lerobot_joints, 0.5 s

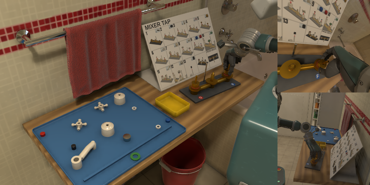R joints 107 111 -114 100 -128 59 -123, 346 -642 67, 0 0 -100, 57 -82 0, 28, tips 15 24 124, 24 67 125, 7 67 125, -10 42 56, -22 41 51. Torso joints 634. Base. Camera 49 486 698, 48 -67 -57, -81 -58 1
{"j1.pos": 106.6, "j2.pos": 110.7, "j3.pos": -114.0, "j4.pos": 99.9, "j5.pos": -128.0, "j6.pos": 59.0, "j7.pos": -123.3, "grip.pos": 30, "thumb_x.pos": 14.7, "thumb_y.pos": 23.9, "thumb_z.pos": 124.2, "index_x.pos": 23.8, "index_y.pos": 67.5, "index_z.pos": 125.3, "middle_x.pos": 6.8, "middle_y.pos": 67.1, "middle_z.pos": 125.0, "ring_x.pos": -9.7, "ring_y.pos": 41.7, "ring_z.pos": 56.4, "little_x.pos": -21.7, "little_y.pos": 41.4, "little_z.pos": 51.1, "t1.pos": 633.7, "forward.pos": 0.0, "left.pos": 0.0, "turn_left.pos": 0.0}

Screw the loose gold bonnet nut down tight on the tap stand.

{"j1.pos": 107.9, "j2.pos": 105.4, "j3.pos": -116.8, "j4.pos": 100.3, "j5.pos": -133.9, "j6.pos": 73.5, "j7.pos": -97.6, "grip.pos": 14, "thumb_x.pos": 15.9, "thumb_y.pos": 34.0, "thumb_z.pos": 122.3, "index_x.pos": 23.2, "index_y.pos": 62.9, "index_z.pos": 124.2, "middle_x.pos": 6.1, "middle_y.pos": 61.9, "middle_z.pos": 123.3, "ring_x.pos": -10.7, "ring_y.pos": 42.6, "ring_z.pos": 55.6, "little_x.pos": -21.3, "little_y.pos": 41.4, "little_z.pos": 51.0, "t1.pos": 633.4, "forward.pos": 0.1, "left.pos": 0.0, "turn_left.pos": 0.0}
